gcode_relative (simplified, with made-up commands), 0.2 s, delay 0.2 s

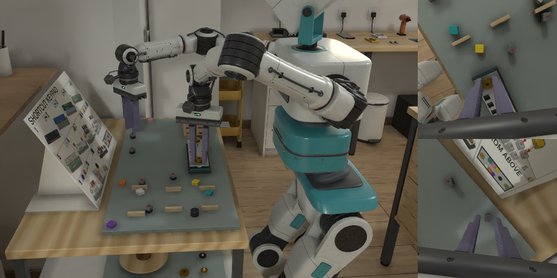R 609 -214 56, 0 0 -100, 65 -76 0, 31. L 388 44 59, 0 -1 -100, 96 -29 0, 22. Base. Camera 460 1183 653, -8 -90 -42, -100 8 1

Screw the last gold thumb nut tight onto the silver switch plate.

T2 G91 G1 X0.0 Y0.0 Z-2.7 A0.0 B0.2 C-10.7 S15.7
